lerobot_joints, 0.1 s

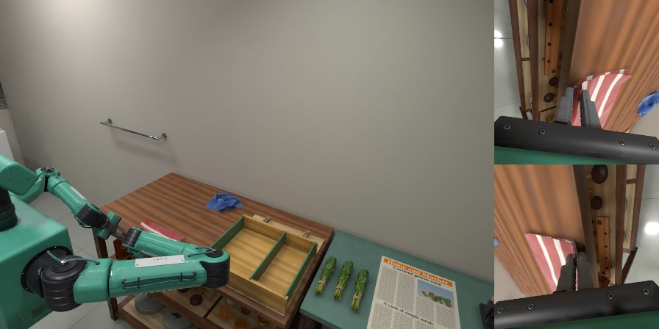R joints 85 47 -102 139 -142 77 7, 482 -133 28, 59 15 -79, -80 0 -60, 4. L joints 83 39 -100 136 -142 83 10, 481 91 26, 59 -14 -80, 80 0 59, 12. Torso joints 538. Base. Camera -189 -933 912, 80 44 -41, 50 -86 5
{"right_j1.pos": 84.9, "right_j2.pos": 47.1, "right_j3.pos": -102.0, "right_j4.pos": 138.7, "right_j5.pos": -142.3, "right_j6.pos": 77.3, "right_j7.pos": 7.1, "right_grip.pos": 4, "left_j1.pos": 82.8, "left_j2.pos": 39.0, "left_j3.pos": -99.6, "left_j4.pos": 136.3, "left_j5.pos": -141.7, "left_j6.pos": 82.6, "left_j7.pos": 10.1, "left_grip.pos": 11, "t1.pos": 538.1, "forward.pos": 0.0, "left.pos": 0.0, "turn_left.pos": 0.0}

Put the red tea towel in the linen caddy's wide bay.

{"right_j1.pos": 87.7, "right_j2.pos": 47.3, "right_j3.pos": -99.5, "right_j4.pos": 136.9, "right_j5.pos": -133.4, "right_j6.pos": 76.4, "right_j7.pos": 3.9, "right_grip.pos": 3, "left_j1.pos": 85.4, "left_j2.pos": 39.7, "left_j3.pos": -96.7, "left_j4.pos": 134.5, "left_j5.pos": -133.3, "left_j6.pos": 81.2, "left_j7.pos": 7.0, "left_grip.pos": 5, "t1.pos": 538.2, "forward.pos": -0.1, "left.pos": 0.0, "turn_left.pos": 0.0}
